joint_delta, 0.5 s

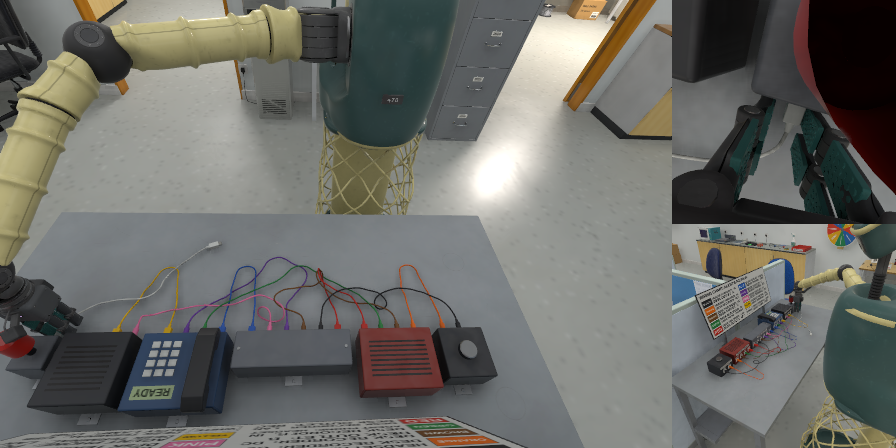R joints 104 64 41 61 -65 -62 -13, 733 -823 863, 1 0 -100, 1 -100 0, 27. Torso joints 735. Base. Camera 1024 -236 1593, -64 7 -77, 3 100 6

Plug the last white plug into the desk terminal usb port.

R500500498499499497501500 B500500500
